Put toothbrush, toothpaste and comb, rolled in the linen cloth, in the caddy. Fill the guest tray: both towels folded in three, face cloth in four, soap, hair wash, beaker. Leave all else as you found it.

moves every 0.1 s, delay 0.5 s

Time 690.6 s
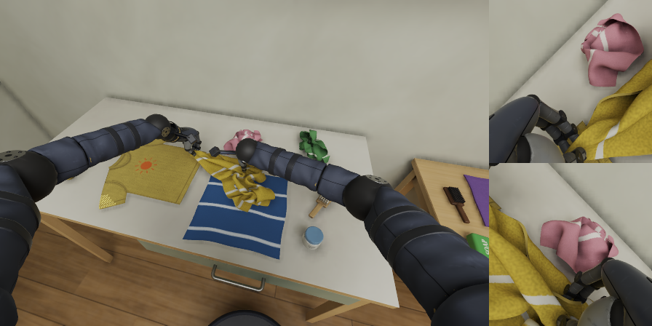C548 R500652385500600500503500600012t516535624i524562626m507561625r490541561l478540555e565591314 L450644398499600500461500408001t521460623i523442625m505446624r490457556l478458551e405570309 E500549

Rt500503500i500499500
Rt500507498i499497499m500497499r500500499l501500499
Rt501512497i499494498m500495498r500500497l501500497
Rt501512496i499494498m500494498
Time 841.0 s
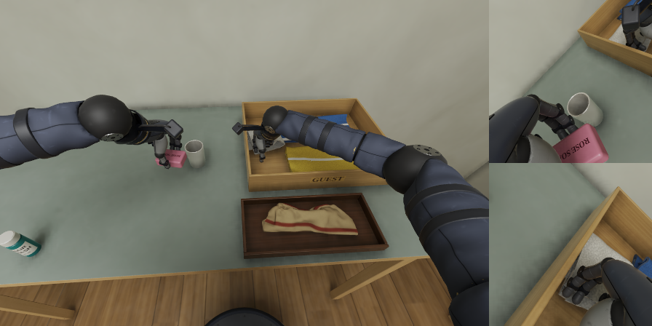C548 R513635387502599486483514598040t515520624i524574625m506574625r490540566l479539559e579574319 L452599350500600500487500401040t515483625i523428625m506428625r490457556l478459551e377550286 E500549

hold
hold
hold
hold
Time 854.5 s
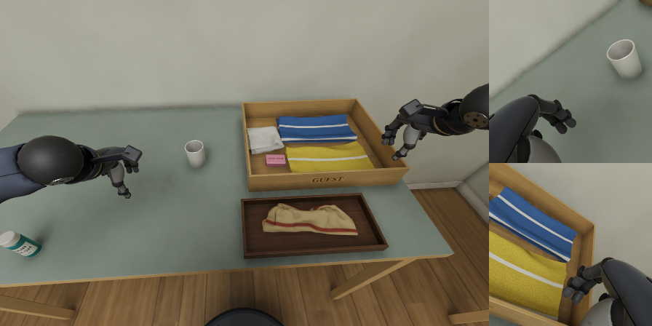C548 R597594355499600499510501599040t515520624i524574625m507575625r490540566l479539559e639552263 L423605331499600501521501402063t515492625i524414626m506414625r490459566l478461559e365553256 E500549

L456502477e509496449
L457502477500498500500
L457502477500497500500i500499500
L458503478500497500500
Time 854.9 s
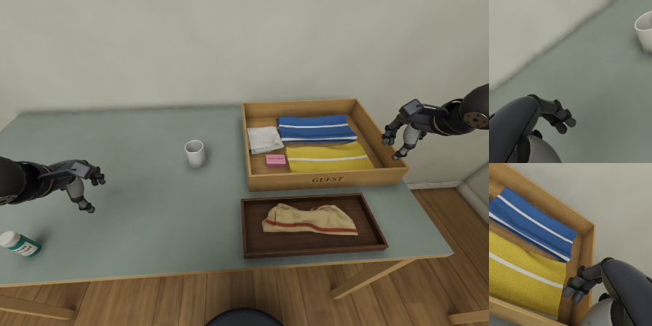C548 R597594355499600500510501599040t515520624i524574625m507575625r490540566l479539559e639552263 L405606321500600500526500403064t515492625i524414626m506414625r490459566l478461559e364549232 E500549

L458503479500497500500
L463503481500497500500e511495476
L469503484e509498483
L478502488500499501500
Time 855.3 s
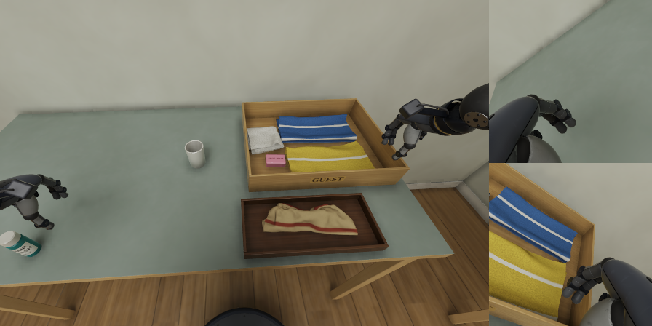C548 R597594355499600500510500599040t515520624i524574625m507575625r490540566l479539559e639552263 L387607311500600500529500404065t515493625i524413626m506413625r490459566l478461559e369546211 E500549

L486501492
L493500496500499500500
hold
hold
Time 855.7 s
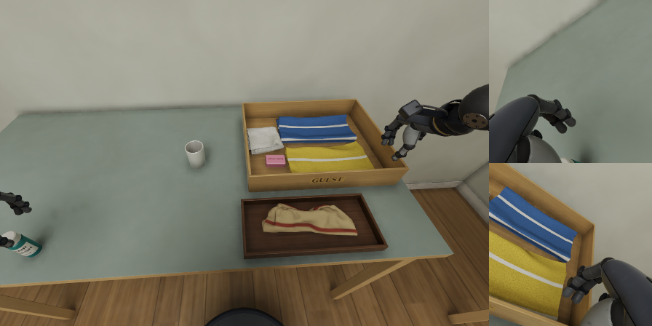C548 R597595355499600500510501599040t515520624i524574625m507575625r490540566l479539559e639552263 L371609303500600500533501405065t515493625i524413626m506413625r490459566l478461559e374544201 E500549

hold
L499501501
L497503501t500502500
L493505502t501497500i500502500m500502500r500500499
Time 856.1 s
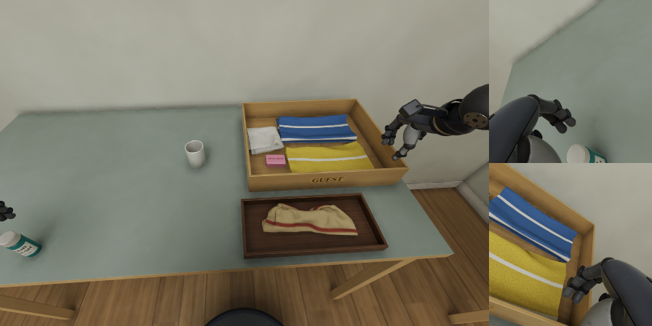C548 R597594355499600500510500599040t515520624i524574625m507575625r490540566l479539559e639552263 L367609300499600500534501406065t515493625i524413626m506413625r490459566l478461559e375543199 E500549

L491507503t500499500i500501500m500501500r500501500
L489509503t500496500i500502500m500503500
L489511503t500500499i500501500m500501500r500500501
L491512502t500497500i500502500m500502500r500499500
L494512501t500501500i501500500m500499500r500499500
L497512500i500499500
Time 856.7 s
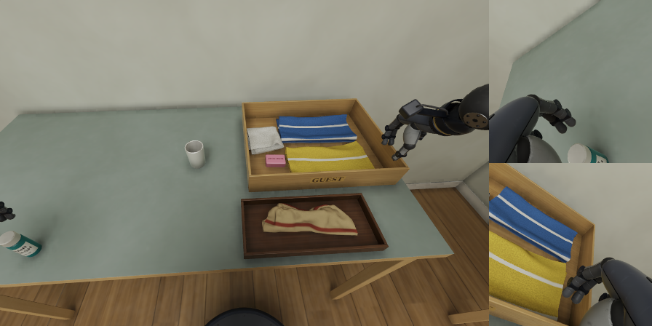C548 R597594355499600500510501599040t515520624i524574625m507575625r490540566l479539559e639552263 L365610301499600500534501406064t515492625i524414626m506414625r490459565l478461559e374543200 E500549

L499512500i500499500
L500513500r500501500
L500513500e498504504
L500514500e498505504
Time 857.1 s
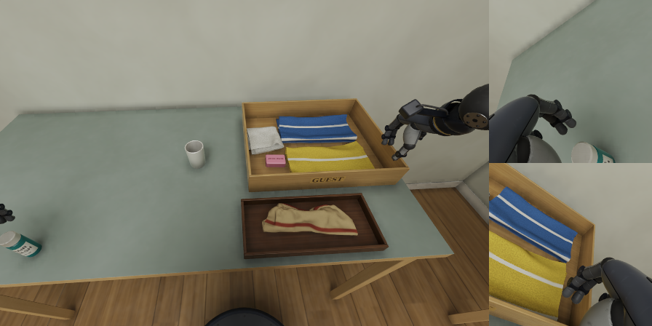C548 R597594355499600500510501599040t515520624i524574625m507575625r490540566l479539559e639552263 L361615302499600500534500406060t515490624i524415626m506416626r490459566l478461559e373543202 E500549

L500513500e498505505
L500512500e498503504
L499510500e498501504
L499508500e499502501
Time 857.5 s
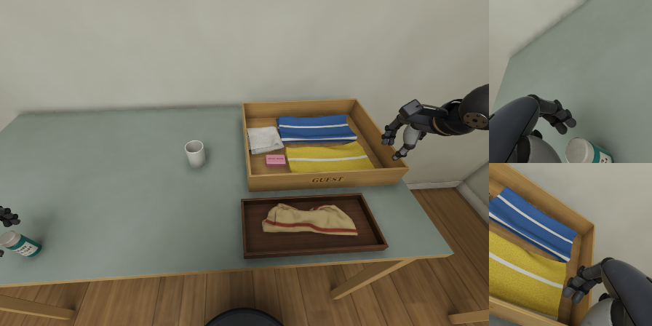C548 R597594355499600500510501599040t515520624i524574625m507575625r490540566l479539559e639552263 L360621302499600500534500406062t515491625i524414626m506415625r490460566l478461559e372544204 E500549

L500506499
hold
hold
hold
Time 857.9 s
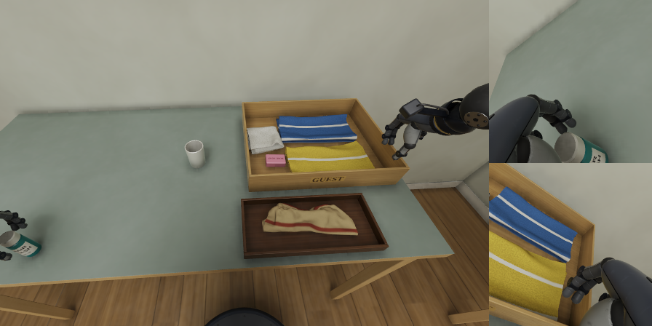C548 R597594355499600500510500599040t515520624i524574625m507575625r490540566l479539559e639552263 L360626302499600500534501406062t515491625i524414626m506415625r490460566l478461559e371545206 E500549

Lt500499500m500501500
Lt500493500i500503500m500504500r500499499l501500499
Lt500499500i500501500m500501500r500499500l501500500
Lt500493499i500504500m500504499r500500499l500500499
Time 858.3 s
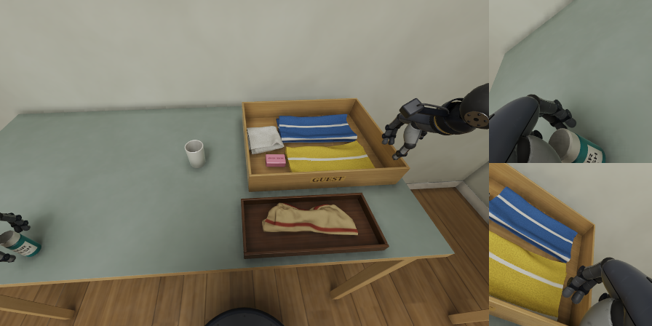C548 R597594355499600500510500599040t515520624i524574625m507575625r490540566l479539559e639552263 L360628302499600500534501406062t515491625i524414626m506415625r490460566l478461559e371546206 E500549

L500500499t500501500i500502500m500501500r500500501l500500501
Lt500495500i500503500m500503500r500501500l500501500
Lt500498500i500503500m500503500r500500501l500500501
Lt500496500i500502500m500502500
Lt501491499i500505499m500505499r500499498l500500498
Lt500499500i500501500m500501500r499500500l501500500
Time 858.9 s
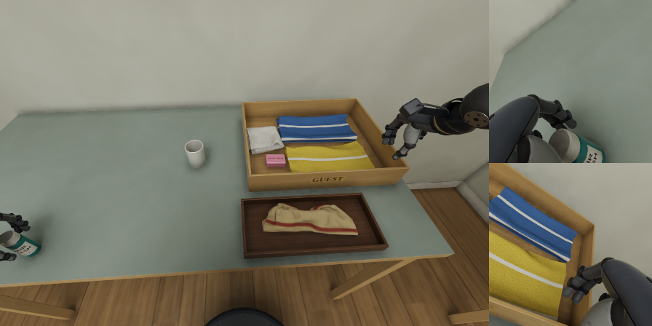C548 R597594355499600500510501599040t515520624i524574625m507575625r490540566l479539559e639552263 L360628302499600500534501406053t515486624i524417626m506418625r490460565l479461559e371546206 E500549

Lt500494500i500504500m500504500r500500499l501500499
Lt500501500i500500501m500500501r500500501l500500501
Lt500493499i500504500m500503500r500500499l500500499
Lt500502500i500502500r500500501l500500501
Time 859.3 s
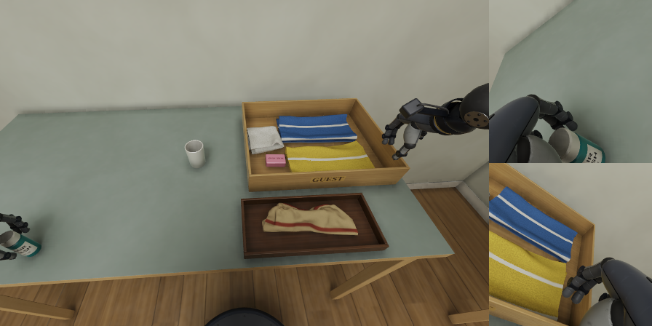C548 R597594355499600500510501599040t515520624i524574625m507575625r490540566l479539559e639552263 L360628302499600500534501406048t515483624i524420626m506421625r490460566l478461560e371546206 E500549

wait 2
Lt500497500i500505500m500504500
Lm500505500
Li500506500
L500501500t500497500i500506500m500505500
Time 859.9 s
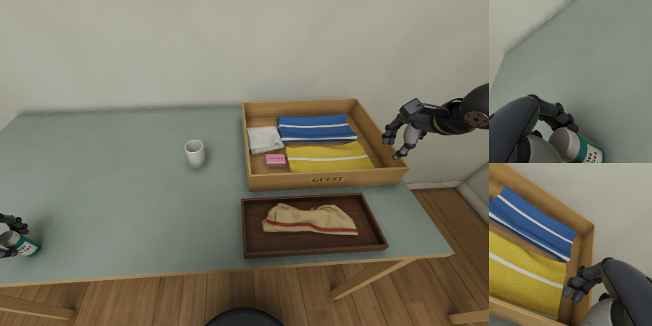C548 R597594355499600500510501599040t515520624i524574625m507575625r490540566l479539559e639552263 L360628302499600500534501406037t515477624i524425626m506426625r490460566l479461559e371546206 E500549

Lt499500500i500502500m501500500
Lt500493499i499503499m500502499r500500499l500500499
Lt501486497i499506498m500504498r500500497l500500497
Lt502483496i499508498m499507498l501500497
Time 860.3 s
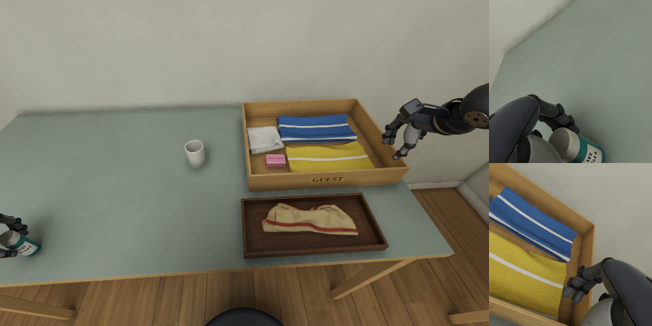C548 R597594355499600500510501599040t515520624i524574625m507575625r490540566l479539559e639552263 L360628302499600500534501406032t515477624i524429626m506430625r490460566l479461560e371546206 E500549

Lr500500497
L500499500t501488497m500505498r500500497l501499498
L500498500t501489498m500505499l501499498
L501496500r500500497l500500498
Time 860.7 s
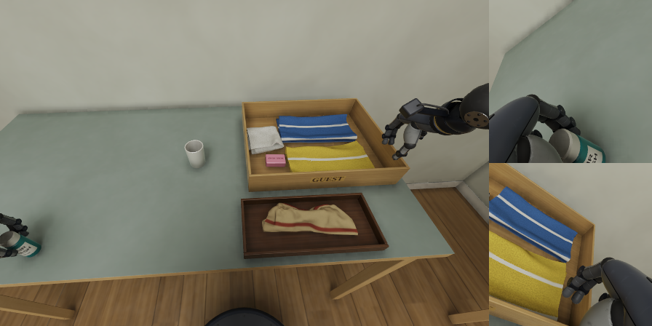C548 R597594355499600500510501599040t515520624i524574625m507575625r490540566l479539559e639552263 L360628302499600500534501406030t515476624i524431626m506432625r490460566l479461559e371546206 E500549

L501494500r500500497l500500498
L501492500
L501490501i499507498r500499497l500499498
L501489501t502487497l500499498
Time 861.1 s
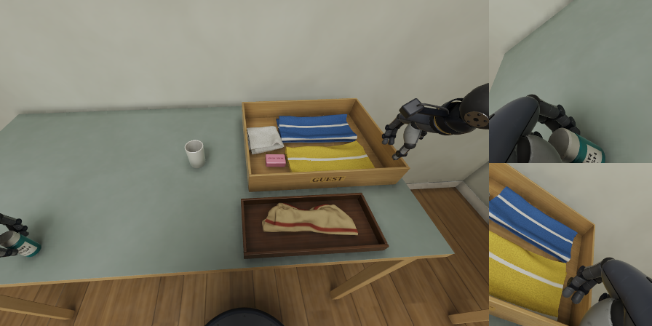C548 R597594355499600500510501599040t515520624i524574625m507575625r490540566l479539559e639552263 L360628302499600500534501406029t515475624i524431626m506432625r490460562l479460556e371546206 E500549

L502489502t502485496i499508498m500505498
L502490501t502483496i499509498m500506498r499499499l500499499
L501489501l500499499
L500490501r500499499
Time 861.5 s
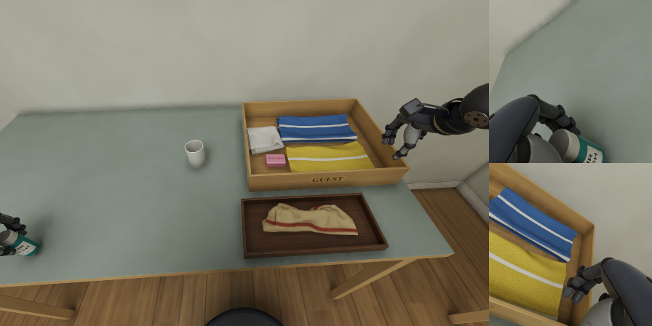C548 R597594355499600500510501599040t515520624i524574625m507575625r490540566l479539559e639552263 L360625302499600500534501406029t515476624i524431625m506433625r490460559l479460553e372545205 E500549

L500494501r500498499
L501498500
hold
hold
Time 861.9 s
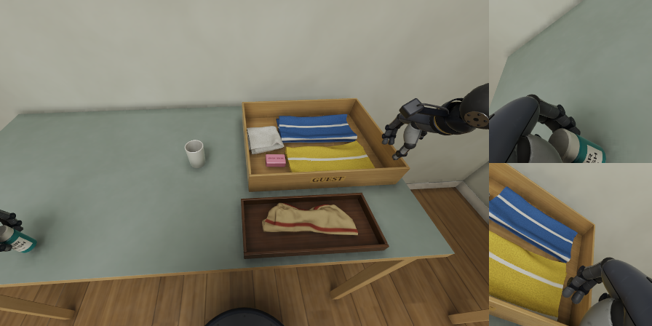C548 R597594355499600500510501599040t515520624i524574625m507575625r490540566l479539559e639552263 L361621302499600500534501406028t515475624i524431625m506433625r490459557l478459551e372544204 E500549

L517489508500501500500
L534479516500502500500e496505507
L542476518500503500500e495508512
L541477518500503500500
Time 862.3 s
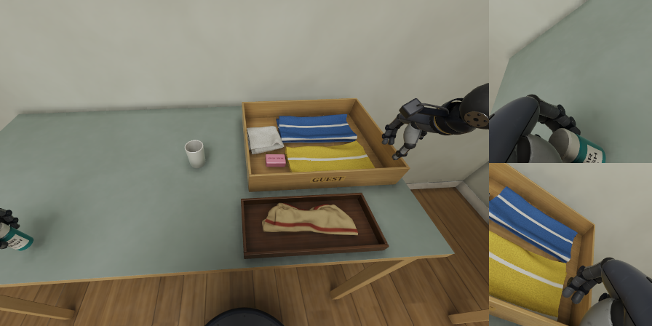C548 R597594355499600500510501599040t515520624i524574625m507575625r490540566l479539559e639552263 L361619303499600500534501406028t515475624i524431625m506433625r490457556l478458551e372543204 E500549

L541480517499503500500
L541482517500503500500
L541486518500503500500
L542489519500503500500
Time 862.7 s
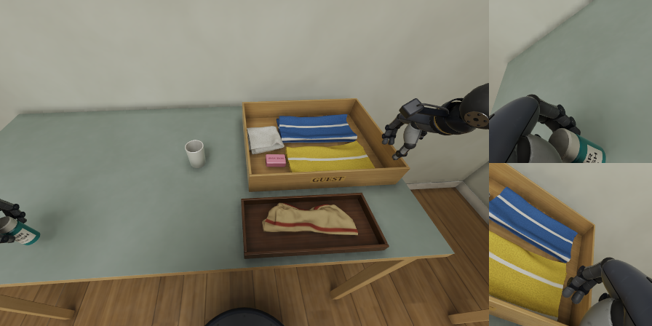C548 R597594355499600500510500599040t515520624i524574625m507575625r490540566l479539559e639553263 L370613307499600501532501405028t515475624i524431625m506433625r490457556l478458551e371545206 E500549

L543493520500503500500
L542495522500504500500
L543498522500504499500
L544500523500504499500
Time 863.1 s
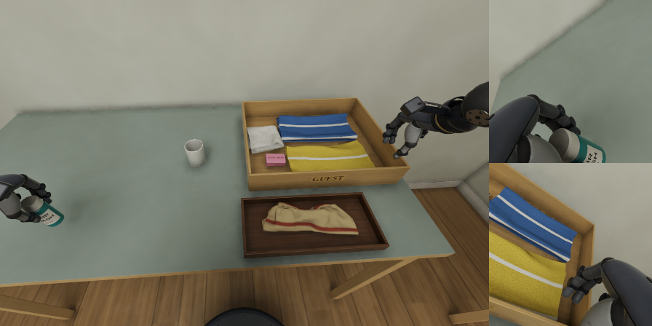C548 R597593355499600500510500599040t515520624i524574625m507575625r490540566l479539559e639552263 L388604315499600500528501404028t515475624i524431625m506433625r490457556l478458551e367546217 E500549

L545499524500504500500e503506559
L546499525500504500500e508504560
L547499524500504500500e514503560
L548499522500504500500e520504559
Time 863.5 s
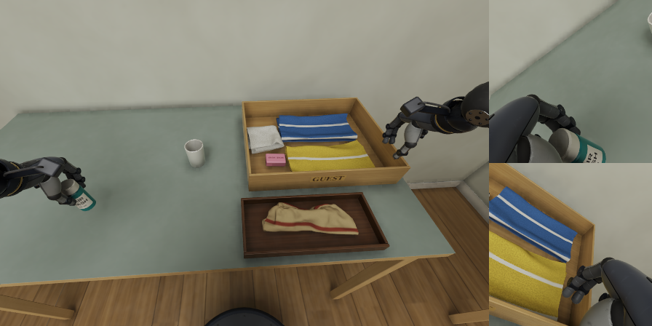C548 R597593355499600500510500599040t515520624i524574625m507575625r490540566l479539559e639552263 L406601324499600500523501403028t515475624i524431625m506433625r490457556l478458551e363549237 E500549

L548498522501504500500e524505556
L547499523501504500500e526504552
L546499523500504500500e530504549
L545498523500504500500e531502544
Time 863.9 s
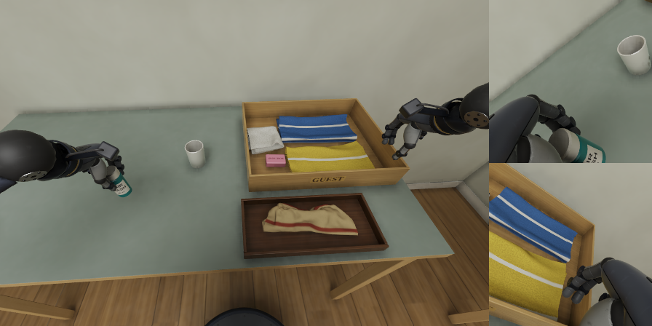C548 R597594355499600500510501599040t515520624i524574625m507575625r490540566l479539559e639552263 L426602335499600500517500401028t515475624i524431625m506433625r490457556l478458551e367553263 E500549

L545499523500504500500e534502541
L544499523501503500500e535502537
L544498523501503499500e536501533
L544498523500504499500e537498530
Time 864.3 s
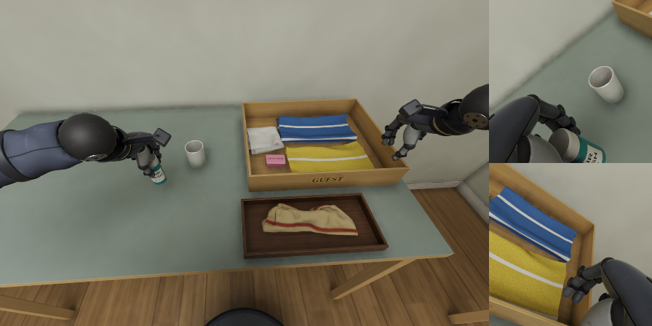C548 R597594355500600500510501599040t515520624i524574625m507575625r490540566l479539559e639552263 L446601345499600500511500401028t515475624i524431625m506433625r490457556l478458551e378554286 E500549

L543500522500504500500
L541500522501504500500
L538500520501504500500
L535500519501504500500
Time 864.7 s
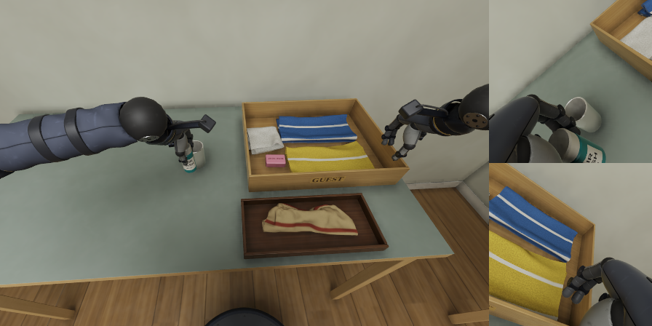C548 R597594355500600500510501599040t515520624i524574625m507575625r490540566l479539559e639552263 L466601356499600500506500400028t515475624i524431625m506433625r490457556l478458551e393555303 E500549

L533500518501504500500
L532500517500503499500
L531501517500503499500e531499510
L530502517e532497509
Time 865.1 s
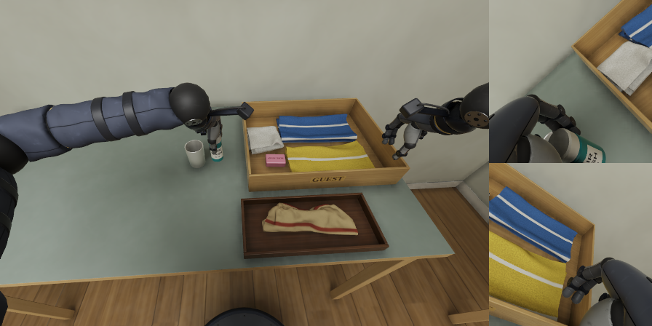C548 R597594355499600500510500599040t515520624i524574625m507575625r490540566l479539559e638552263 L484601366499600500500500400028t515475624i524431625m506433625r490457556l478458551e409555314 E500549

L529504516501502500500
L526506514501502500500
L519507509
L510508505501501499500
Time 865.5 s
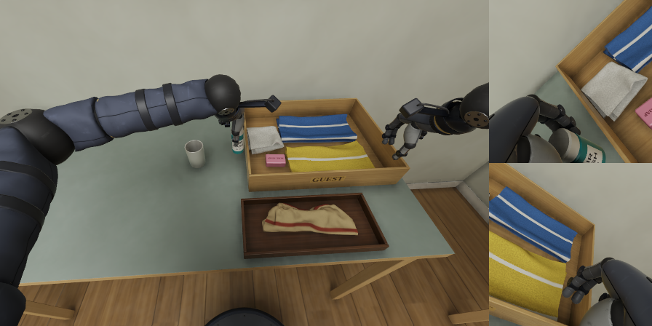C548 R597594355500600500510500599040t515520624i524574625m507575625r490540566l479539559e639552263 L498601374499600500495500400028t515475624i524431625m506433625r490457556l478458551e422555319 E500549

L503510501
L500512500
L500514499500500500500
L500516500
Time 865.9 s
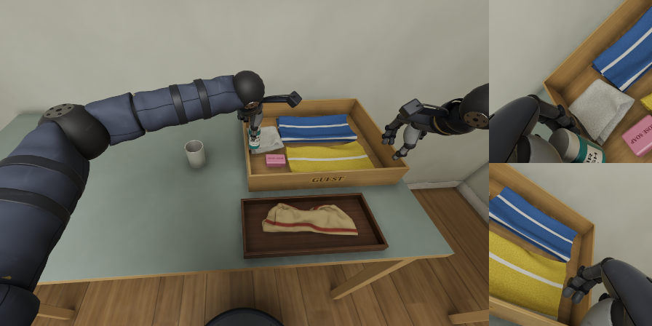C548 R597594355499600499510501599040t515520624i524574625m507575625r490540566l479539559e638552263 L510604381499600500492500400028t515475624i524431625m506433625r490457556l478458551e434556322 E500549

L499519500
L499521499i498510498
L499519500
L500516500e501506499
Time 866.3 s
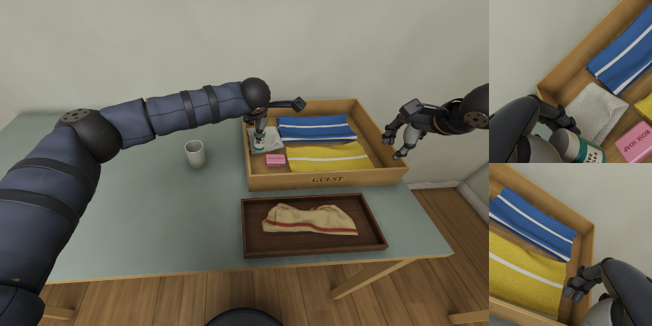C548 R597594355499600500510501599040t515520624i524574625m507575625r490540566l479539559e639552263 L512608382500600501491501400028t515475624i524431625m506433625r490457556l478458551e435559322 E500549

L501511500e502502500
L501508500
hold
L499501499
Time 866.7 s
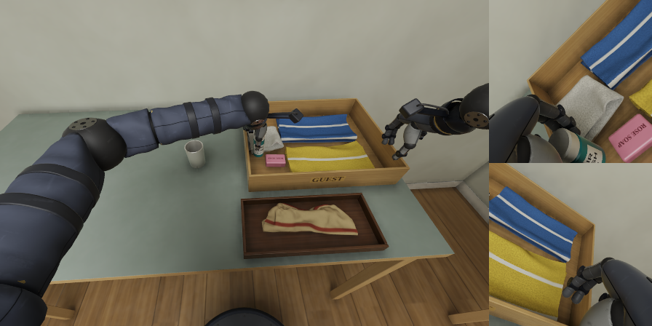C548 R597594355499600500510501599040t515520624i524574625m507575625r490540566l479539559e639552263 L511617382499600500491500400028t515475624i524431626m506433625r490457556l478458551e436564321 E500549

hold
hold
hold
hold
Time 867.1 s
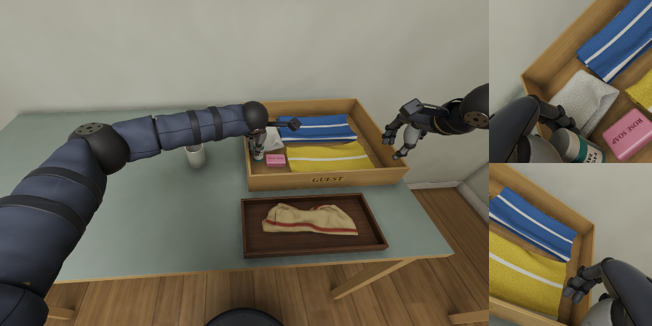C548 R597594355499600500510501599040t515520624i524574625m507575625r490540566l479539559e638552263 L512622382499600500491500400028t515475624i524431626m506433625r490457556l478458551e436565321 E500549

L500500500
L500501500
hold
L500502500
L500503500
L500503500
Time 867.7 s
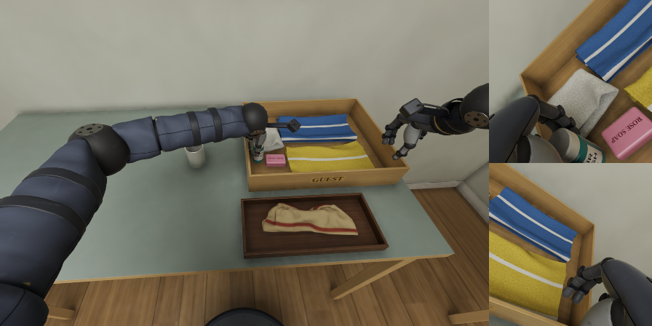C548 R597594355499600500510501599040t515520624i524574625m507575625r490540566l479539559e638552263 L512622382499600501491501400028t515475624i524431626m506433625r490457556l478458551e436565321 E500549

L501503500
L501503500
L500503500
L499503500
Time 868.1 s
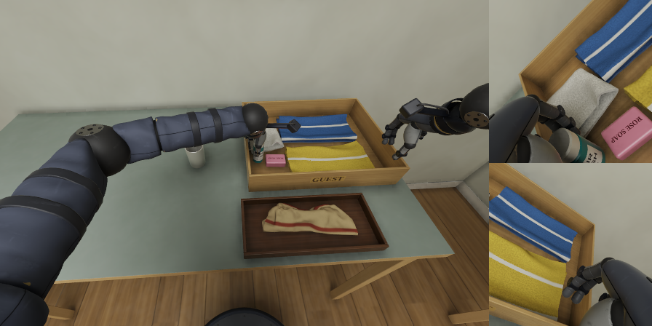C548 R597594355499600500510501599040t515520624i524574625m507575625r490540566l479539559e639552263 L512623382499600501491500400028t515475624i524431626m506433625r490457556l478458551e436566321 E500549

L499504500
L499503500
L500502499
hold
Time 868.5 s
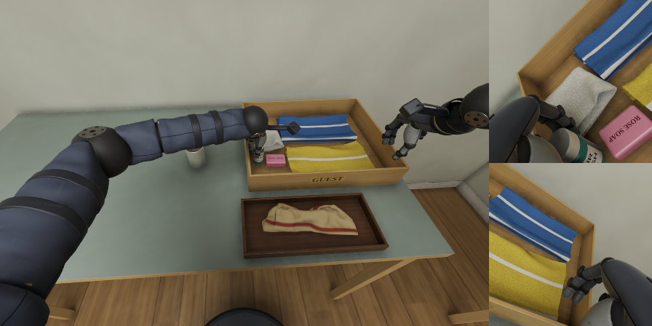C548 R597594355499600500510501599040t515520624i524574625m507575625r490540566l479539559e639552263 L512624382499600501491500400028t515475624i524431626m506433625r490457556l478458551e437567321 E500549

L500501500
L500500500
hold
hold
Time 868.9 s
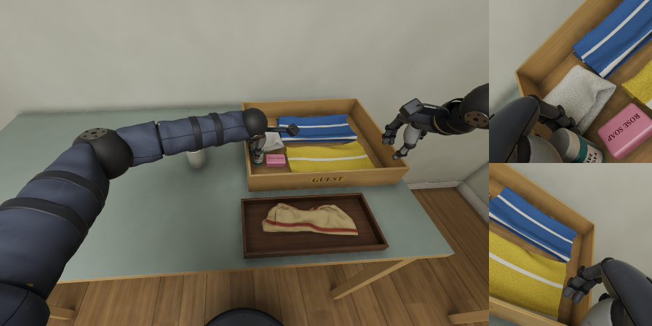C548 R597594355499600500510501599040t515520624i524574625m507575625r490540566l479539559e639552263 L512626382499600501491501400028t515475624i524431626m506433625r490457556l478458551e437568321 E500549

hold
hold
L499499500
hold
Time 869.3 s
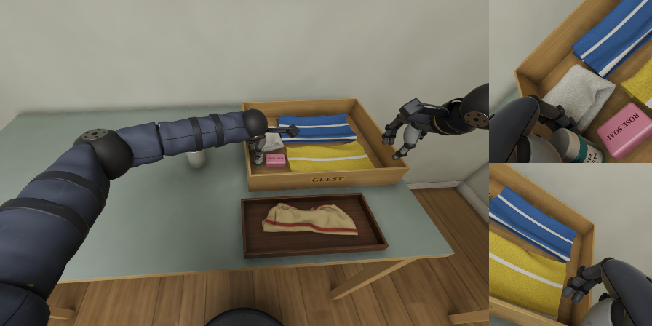C548 R597594355499600500510501599040t515520624i524574625m507575625r490540566l479539559e639552263 L512626382499600501491501400028t515475624i524431626m506433625r490457556l478458551e437568321 E500549

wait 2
Lt501491498i499505499m500503499
Lt500499500i500501500m500501500
Lt500502500i500499500m500499500
Lt500503500i500497500m500497500
Lt500503500i500496500m500496500
hold
Lt500501500m500498500r500501502l500501501
Lr500502506l501502505
Lt500505500i500496500m500494500r500501504l500501504
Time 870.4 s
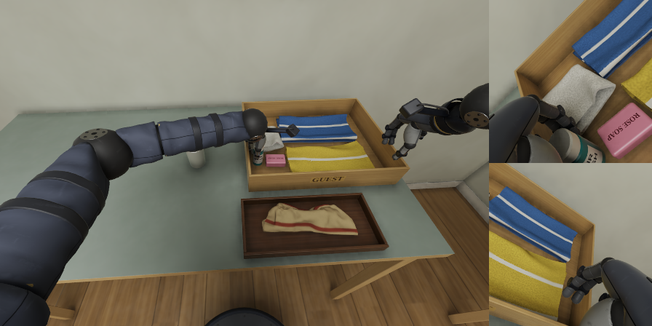C548 R597594355499600500510501599040t515520624i524574625m507575625r490540566l479539559e639552263 L512626382499600501491501400032t515477625i524430626m506432625r490457556l478458551e436568321 E500549

Lr500503504l501502504
Lt500504500i500497499r500502504l501502503
Ll501501503
hold
